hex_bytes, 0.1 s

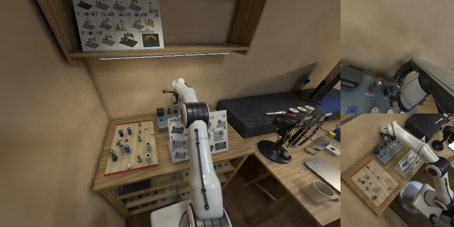R 53 588 889, 2 100 -1, 4 1 100, 56, tips 21 27 176, 34 104 178, 9 105 178, -14 57 94, -30 56 84. Base. Camera 1545, 0 61 79, 100 0 0

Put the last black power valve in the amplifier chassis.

7FE7FE790800800800962800800800800800800800800800800800800800800800800800800
